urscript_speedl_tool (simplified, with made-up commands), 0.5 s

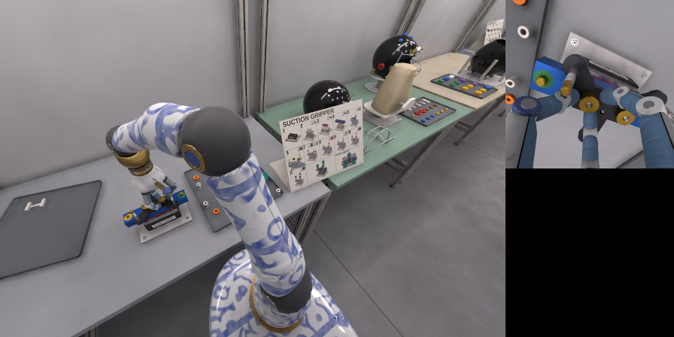R -312 538 362, -1 100 0, -91 -1 -42, 25, tips 0 -23 146, 20 11 146, -13 8 147. Base. Head -30 47. Camera 657, 0 73 68, 100 0 0

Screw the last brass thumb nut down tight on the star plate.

speedl(in_tool([-0.001, -0.002, -0.001, 0.00, 0.00, 0.44]), a=5)
rq_move(249)
set_thumb([0.000, 0.018, -0.007])
set_index([-0.022, -0.012, -0.010])
set_middle([0.021, -0.011, -0.014])
set_base([0.000, 0.000, 0.000])
set_head([0.00, 0.00])
